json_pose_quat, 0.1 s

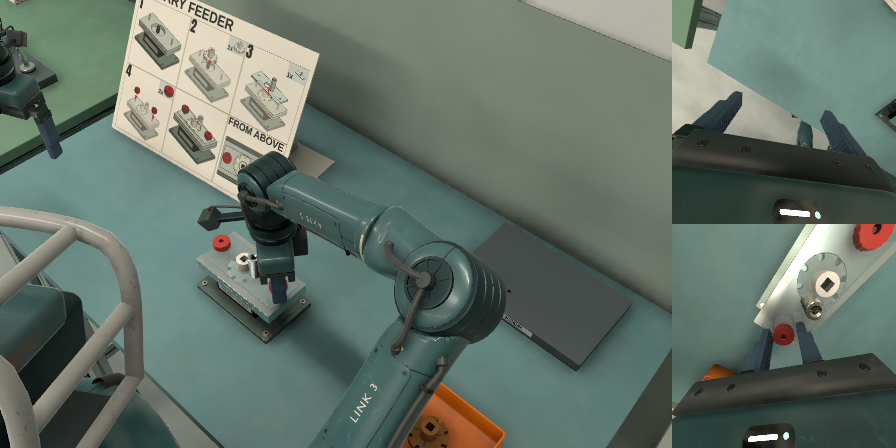R 417 -63 86, 0 0 -100, 88 47 0, 34. L 473 396 179, 0 0 -100, 0 -100 0, 110. Base. Camera -116 -350 874, 63 23 -74, 35 -94 0
{"right": {"position": [0.417, -0.063, 0.086], "rotation": [0.001, -0.515, -0.857, 0.000], "gripper": 0.034}, "left": {"position": [0.473, 0.396, 0.179], "rotation": [0.000, -1.000, 0.000, 0.000], "gripper": 0.110}, "base": [0.000, 0.000, 0.000]}

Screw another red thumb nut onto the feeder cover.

{"right": {"position": [0.417, -0.064, 0.086], "rotation": [0.001, -0.302, -0.953, 0.000]}}
